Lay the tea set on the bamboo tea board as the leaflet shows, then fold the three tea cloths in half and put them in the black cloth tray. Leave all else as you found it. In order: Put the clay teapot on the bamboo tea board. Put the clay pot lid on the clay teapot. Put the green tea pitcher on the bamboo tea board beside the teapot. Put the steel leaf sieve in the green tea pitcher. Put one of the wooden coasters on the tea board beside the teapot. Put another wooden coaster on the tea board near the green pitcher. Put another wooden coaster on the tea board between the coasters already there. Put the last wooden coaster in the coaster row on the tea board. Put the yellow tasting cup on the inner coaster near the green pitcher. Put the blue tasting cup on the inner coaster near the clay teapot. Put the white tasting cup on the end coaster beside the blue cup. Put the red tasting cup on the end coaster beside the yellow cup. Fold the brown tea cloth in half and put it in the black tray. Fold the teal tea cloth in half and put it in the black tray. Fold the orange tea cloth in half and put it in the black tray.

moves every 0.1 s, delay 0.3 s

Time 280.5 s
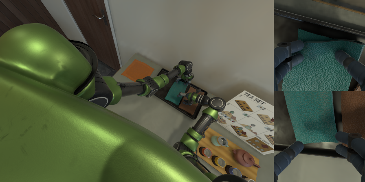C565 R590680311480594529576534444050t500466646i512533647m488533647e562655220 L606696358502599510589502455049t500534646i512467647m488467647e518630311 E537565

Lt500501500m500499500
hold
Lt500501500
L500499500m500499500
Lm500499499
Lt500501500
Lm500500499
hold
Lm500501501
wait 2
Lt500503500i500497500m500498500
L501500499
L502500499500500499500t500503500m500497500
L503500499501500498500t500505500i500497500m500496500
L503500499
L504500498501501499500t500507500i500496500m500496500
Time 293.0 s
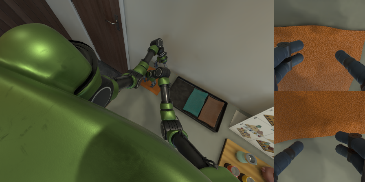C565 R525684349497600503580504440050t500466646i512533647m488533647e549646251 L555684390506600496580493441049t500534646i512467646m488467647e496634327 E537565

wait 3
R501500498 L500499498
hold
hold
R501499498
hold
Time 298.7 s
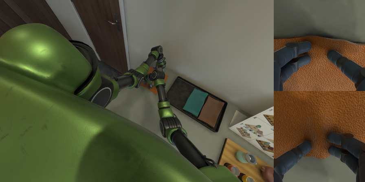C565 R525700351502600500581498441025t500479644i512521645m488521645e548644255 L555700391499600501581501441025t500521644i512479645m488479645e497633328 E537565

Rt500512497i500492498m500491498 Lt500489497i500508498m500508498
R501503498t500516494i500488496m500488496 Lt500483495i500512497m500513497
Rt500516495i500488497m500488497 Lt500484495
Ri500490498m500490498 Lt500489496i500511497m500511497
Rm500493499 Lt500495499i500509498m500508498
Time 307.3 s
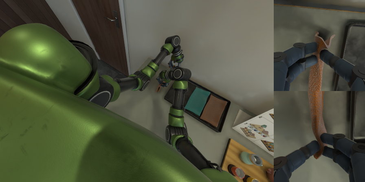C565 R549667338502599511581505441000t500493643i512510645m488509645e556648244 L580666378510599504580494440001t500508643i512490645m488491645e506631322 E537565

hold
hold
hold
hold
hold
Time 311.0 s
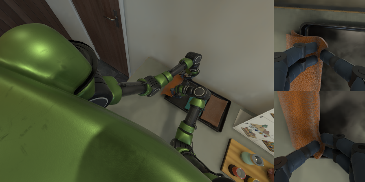C565 R575678320493598519579517441000t500493643i512510645m488508645e560655224 L605678360497598522579515441001t500508643i512490645m488491645e521628311 E537565

R512509490502500503500 L512508490503500503500
R511508490502500503500 L512508490503500503500
R512508489503500504500m500491497 L512507490503500503500
R512507490503500504500 L512507489503500503500
R513507490503500504500 L512506488503500503500
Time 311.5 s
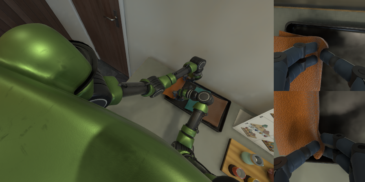C565 R580682316488597523578523442000t500493643i512510645m488508645e560655221 L611682356494596526579521442001t500508643i512490645m488491645e525625309 E537565

R513506490503500504500i500490496 L513505488503500503500
R513506489503500503500 L513505489503500503500
R513505489502500503500 L513504489m500510496
R513504488 L513504490
R513502488501500501500 L512503490501500501500
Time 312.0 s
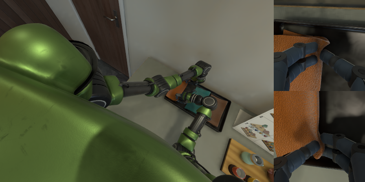C565 R586685312483595527576530443000t500492643i512509645m488508645e560656218 L616685352489595530578527443000t500508643i512490645m488491645e531620307 E537565

R513501489 L512502490
R511501490 L510500491
R508501492 L507500493
R506500495 L504499495
L501499497
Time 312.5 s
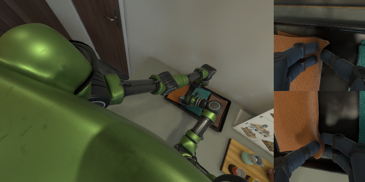C565 R591687308480593529575534444000t500492643i512509645m488508645e561656217 L622687348486594532577531444001t500508643i512490645m488491645e539610306 E537565

L499499498
hold
hold
hold
hold
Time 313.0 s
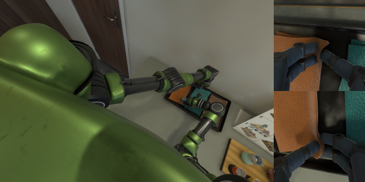C565 R594687306480593529575534444000t500492643i512509645m488508645e561656217 L624688346486594532577531444001t500508643i512490645m488491645e543603306 E537565

R498499500
hold
hold
R498499500
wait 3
R498499500t500511495i500491497 L498497500m500509496
R498497500t500504498i500496499m500497499 L498496500t500496498i500504498m500504498
R499496500t500491501i500507501m500509501 L498495500t500509502i500493501m500493501
R499495499t500491502i500506501m500508502 L498494499
R500494499t500482502i500516501m500517502 L499493499t500519502i500484501m500484501
R500492499t500492502i500506501m500507501 L498492498t500508501i500494501m500493501
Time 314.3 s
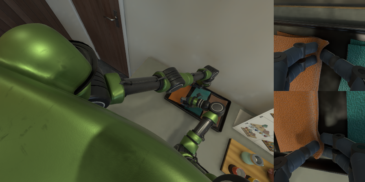C565 R594687306480593529575534444000t500492643i512510645m488508645e561656217 L625687346486594532577531444001t500508643i512490645m488490645e543603306 E537565

R501491499t500489500i500511500m500511500 L499491497t500511501i500489501m500489501
R501491498t500488500i500513500m500513500 L499491497t500511500i500488500m500488500
R502489498i500512500m500512500 L500488497
R502487497 L501486497
R502482497 L500482497t500503500i500497500
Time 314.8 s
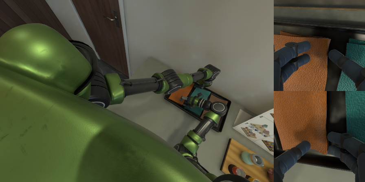C565 R594684306480593529575534444030t500476645i512523647m488523647e561656217 L625685346486594532577531444031t500525645i512477647m488477647e541606306 E537565

R501479497 L500479497
R500477499 L498477499
R498477500 L497476500
R497480501 L497479501
R496483502 L496483502
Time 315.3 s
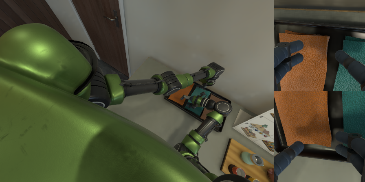C565 R595678305480593529575534444050t500466645i512533647m488533647e562656218 L626678345486594532577531444049t500534645i512467646m488467647e540608305 E537565

hold
R498494501
hold
hold
L499498499
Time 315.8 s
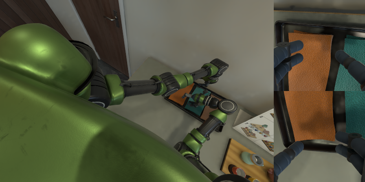C565 R595671305480593529575534444050t500466645i512533647m488533647e564655220 L625672345486594532577531444050t500534645i512467646m488467647e539610304 E537565

hold
hold
L498499500
L497499501
hold
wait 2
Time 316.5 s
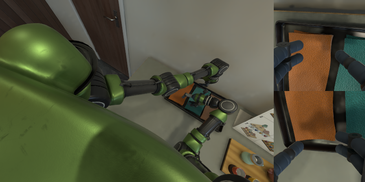C565 R595671305480593529575534444050t500466645i512533647m488533647e564655220 L625671345486594532577531444050t500534645i512467646m488467647e539610304 E537565

hold
R499498499 L498497499
R498494499e501495501 L498493499e501493501
R498488500e501489501 L498487499e501486501
R498481500e501481501 L498480500e501478502
R499474500e501476502 L498474500e501473502
R499468499e502473502 L498468500e501471502
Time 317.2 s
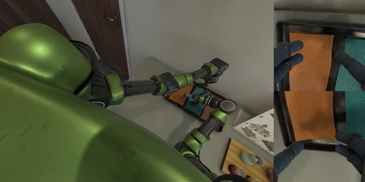C565 R595671305480593529575534444050t500466645i512533647m488533647e564655220 L625671345486594532577531444050t500534645i512467646m488467647e539611304 E537565

R499466500e503472503 L498466499e501470501
R499468500e502472502 L498467499e501470501
R499471500e502472502 L498470499e501469501
R499472500e501472501 L498472500e501469502
R499472500e501472501 L499472500e502469502
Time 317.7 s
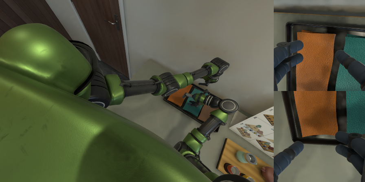C565 R595669305480593529575534444050t500466645i512533647m488533647e564655220 L625670345486594532577531444050t500534645i512467646m488467647e539611304 E537565

R498471500e501473501 L499471500e502469502
R498473500e501473501 L498472500e501470502
R498473499e501473501 L498472499e501470501
R499473499e501472501 L498473499e501470501
R499471499e501472501 L498471499e501470501
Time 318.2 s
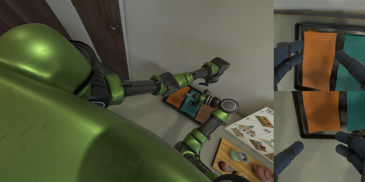C565 R595669305480593529575534444050t500466645i512533647m488533647e565655220 L625669345486594532577531444050t500534645i512467646m488467647e539611304 E537565

R499472500e501472501 L498472500e501469502
R498471500e501472502 L498470500e501469502
R498471500e501472502 L498471500e501469502
R498472500e501472501 L498471500e501469502
R499474500e501472501 L498474499e501469501
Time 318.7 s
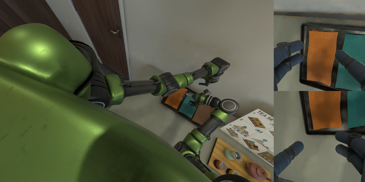C565 R595669305480593529575534444050t500466645i512533647m488533647e564655220 L625669345486594532577531444050t500534645i512467646m488467647e539611304 E537565

R499478500e500472500 L498478499e501469502
R499484500e500479500 L498484499e501475502
R498491499 L498490500
hold
hold
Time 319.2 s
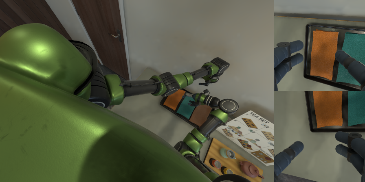C565 R595670305480593529575534444050t500466645i512533647m488533647e564655220 L625670345486594532577531444050t500534645i512467646m488467647e539611304 E537565

hold
R499498500 L498498499
hold
hold
R499499499 L495499500
R499500497500500499500t500498500i500502500m500502500 L491500500500501499500t500503500i500497500m500498500
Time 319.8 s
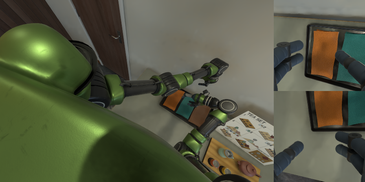C565 R595671305480593529575534444050t500466645i512533647m488533647e564655220 L625671345486594532577531444050t500534645i512467646m488467647e539611304 E537565

R500501495500500498500 L483500501
R500502492500499497500t500496500i500504500m500504500 L476501501500502498500t500504500i500496500m500496500
R502503488500499496500t500496500i500504500m500504500 L467501500500503497500t500504500i500496500m500496500
R503504485500499495500t500496500i500504500 L459503499500504497500t500504500i500496500m500496500
R504505482499499494500t500495500i500505500m500505500 L453504499501504497500t500505500i500495500m500495500
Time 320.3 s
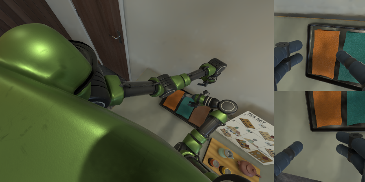C565 R595671304481594529576533444053t500465645i512534647m488534647e563655219 L622671345487594533577530443053t500536645i512465646m488466647e536614304 E537565

R504506481499498493500 L450505500501504497500
R504506480499498492500t500494500i500506500m500506500 L450506501501503496500t500505500i500494500m500494500
R505506479500498492500t500496500i500504500m500504500 L451505502501503496500i500496500m500496500
R504506479500498492500t500494500i500507500m500507500 L452505501500504497500t500506500i500494500m500493500
R504506479500497493500t500497500i500504500m500504500 L452503500501504497500t500504500i500497500m500496500
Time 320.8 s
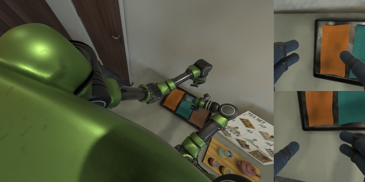C565 R597673298488595529579527445064t500459645i512540647m488540647e561656216 L605673345494594534575527439065t500542645i512459646m488460647e521632301 E537565

R504507479500497493500t500493500i500507500m500507500 L451504500500504497500t500507500i500493500m500493500
R505507479500497493500t500496500i500504500m500504500 L451505500501503496500t500503500i500496500m500496500
R505507479500498492500t500493500i500507500m500507500 L451506500500504496500t500507500i500493500m500493500
R505507479500498492500t500496500i500504500m500504500 L452506500500504497500t500504500i500496500m500496500
R505507479500498492500t500493500i500507500m500507500 L452505501500504497500t500507500i500493500m500493500
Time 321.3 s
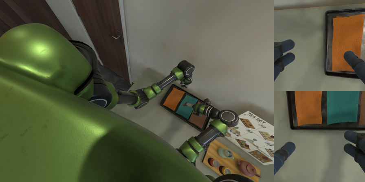C565 R600676289497596529584518448079t500451646i512548647m488548647e557657211 L586675346501594535573523435080t500549645i512452647m488452647e504645297 E537565

R506506479500497492500t500496500i500504500m500504500 L452505501501503497500t500504500i500496500m500496500
R506507479500497493500t500493500i500507500m500507500 L451505501501503496500t500507500i500493500m500493500
R506507479501497493500t500496500i500504500m500504500 L450505501501503496500t500504500i500496500m500496500
R505508479501497493500t500493500i500507500m500507500 L450505501500504496500t500507500i500493500m500493500
R504508479501497492500t500496500 L450505500500504496500t500504500i500496500m500496500
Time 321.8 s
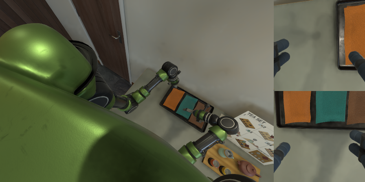C565 R603680280506595529587509451095t500444646i512555647m488555647e551657206 L566677346509593535570519431094t500556646i512445647m488445647e487652291 E537565

R504508479500497492500t500493500i500507500m500507500 L450505500500504497500t500506500i500493500m500493500
R504508479501497492500 L450505499500503497500m500496500
R505507478501497493500t500493500i500507500m500506500 L451505499500503497500t500506500i500493500m500494500
R505507478501497493500 L451505499500503496500i500496500
R505506479501497493500t500495500i500505500m500505500 L452504500501503496500t500506500i500495500m500494500
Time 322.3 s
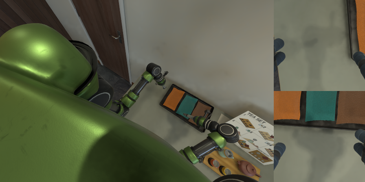C565 R606683272515594531589500455112t500435646i512564647m488564647e545656203 L546680347516592535567515428111t500565646i512436647m488436647e472656282 E537565

R505506481501497493500t500496500i500504500m500505500 L453503500501503496500
R504505484500498494500t500496500i500504500m500505500 L459502500500503497500t500505500i500495500m500495500
R503505487500498495500 L466502500500502498500
R502503490m500501500 L476502500500502499500
R501502493500499498500 L485501499
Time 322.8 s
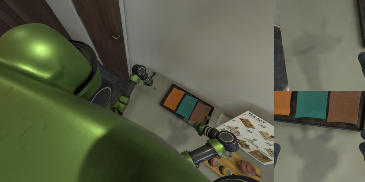C565 R609686264523591534591492459126t500427646i512572647m488572647e539655200 L526682347524591534565511425126t500572646i512429647m488428647e463657271 E537565

L492500499
R500500498
L498500499
hold
hold
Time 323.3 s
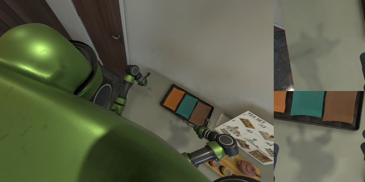C565 R609687261526590534591489461126t500425646i512574647m488574647e536655200 L518682347526591533563510423126t500575646i512426647m488426647e462656266 E537565

hold
hold
R500500499 L500500499
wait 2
E493499
E471496
E439491
E404487
E377483
E361481
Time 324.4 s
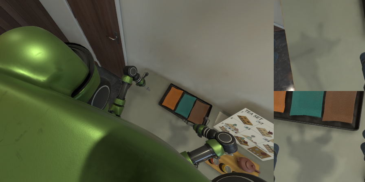C565 R608688267524590536593489466126t500425646i512574647m488574647e538655202 L512683348524591535567510427126t500575646i512426647m488426647e459657264 E534565

E360480
E373482
E399486
E435491
hold
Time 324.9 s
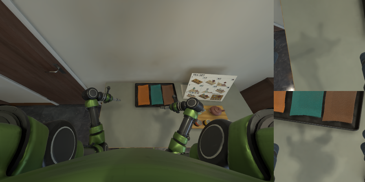C560 R571689318500590543597489523126t500425646i512574647m488574647e548657225 L446684333501591542596510476126t500575646i512426647m488426647e448658234 E501560

hold
hold
hold
hold
hold
